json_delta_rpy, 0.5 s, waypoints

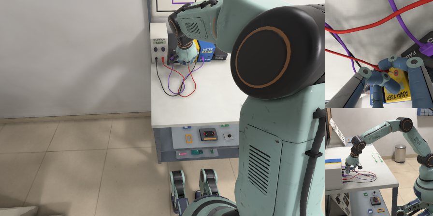R 607 39 25, 28 -28 -92, 96 5 28, 16, tips 0 28 100, 10 2 129, -10 2 129. Base. Camera 74 205 451, 55 -4 -84, -7 -100 0

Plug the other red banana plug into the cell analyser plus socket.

{"arm": {"position": {"x": 5.1, "y": -2.2, "z": -3.2}, "rotation": {"roll": 0.4, "pitch": -0.2, "yaw": 0.5}, "grip": 0.01, "index": {"index_x": -13.8, "index_y": 0.1, "index_z": -9.4}, "middle": {"middle_x": 13.4, "middle_y": -0.5, "middle_z": -9.1}}}
